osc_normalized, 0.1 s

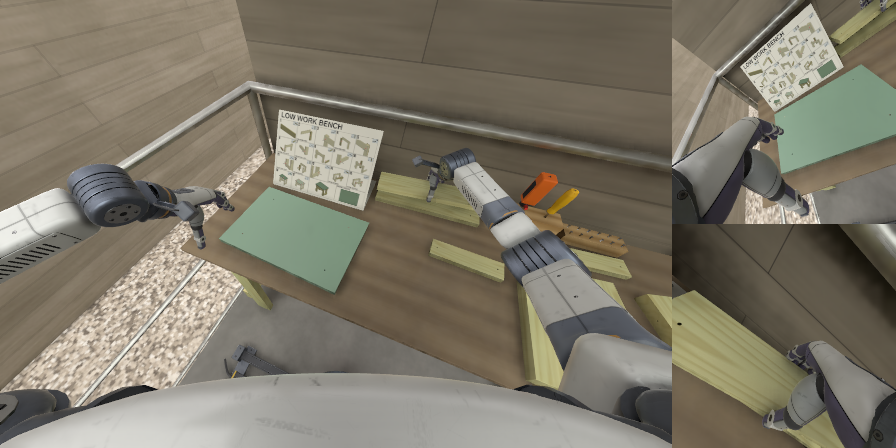R 745 -351 99, 0 0 -100, 96 -29 -1, 82, tips 15 -1 125, 21 96 125, 4 97 125, -12 97 122, -28 93 108. L 462 292 252, 0 0 -100, -97 26 0, 96, tips 15 12 123, 21 -106 124, 4 -106 125, -13 -107 122, -28 -104 102. Base. Head 0 52. Camera 126 0 684, 62 0 -79, 0 -100 0

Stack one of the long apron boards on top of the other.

[0.023, -0.013, -0.059, -0.002, 0.002, -0.026, -0.41, 0.000, 0.000, 0.000, 0.000, 0.000, 0.000, 0.000, 0.000, 0.000, 0.000, 0.000, 0.000, 0.000, 0.000, 0.000, 0.000, 0.000, 0.000, 0.000, 0.000, 0.000, -1.00, 0.000, 0.000, 0.000, 0.000, 0.000, 0.000, 0.000, 0.000, 0.000, 0.000, 0.000, 0.000, 0.000, 0.000, 0.000, 0.000, 0.000, 0.000, 0.000, 0.000]
